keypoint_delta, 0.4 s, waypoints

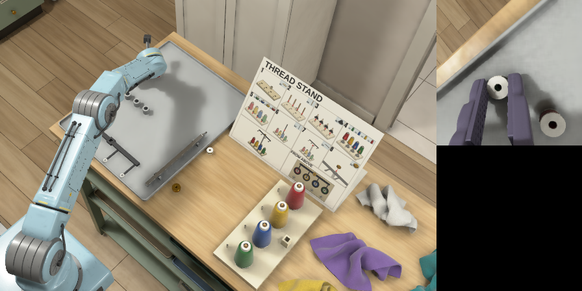R -223 1443 1245, -20 79 58, 95 0 33, 20. Base. Camera 1464, 2 84 54, 100 -2 0

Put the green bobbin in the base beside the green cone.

R500472500518501506480501493 B500500500
